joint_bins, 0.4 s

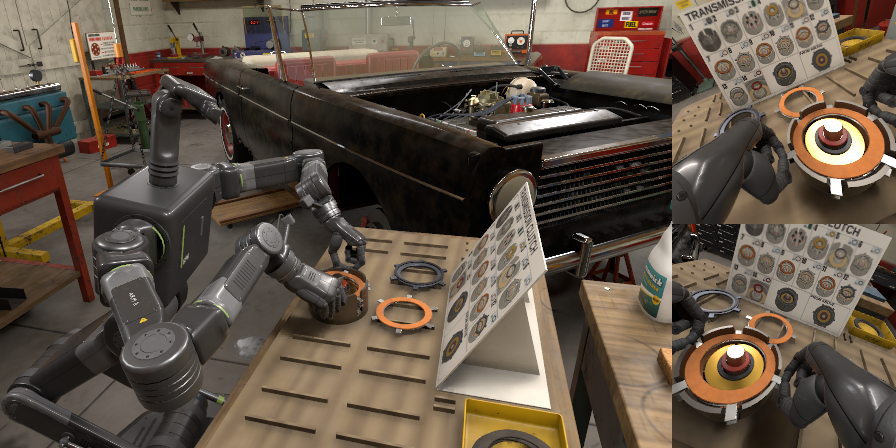R joints 93 56 -73 137 -125 82 -83, 457 -133 59, 6 34 -94, 98 -18 -1, 0, tips 17 42 106, 19 52 107, 7 44 68, -10 41 61, -21 40 55. L joints 101 40 -84 123 60 -68 84, 486 26 58, -6 -33 -94, -98 18 0, 0, tips 17 -42 106, 19 -50 107, 7 -43 69, -10 -41 61, -21 -41 55. Torso joints 148. Base. Camera 589 -1014 642, -11 91 -40, 99 11 -3

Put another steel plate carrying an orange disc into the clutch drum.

124 128 126 128 122 126 129 0 128 128 128 128 128 128 128 128 128 128 128 128 128 128 128 125 128 127 129 124 129 129 0 128 128 128 128 128 128 128 128 128 128 128 128 128 128 128 128 128 128 128
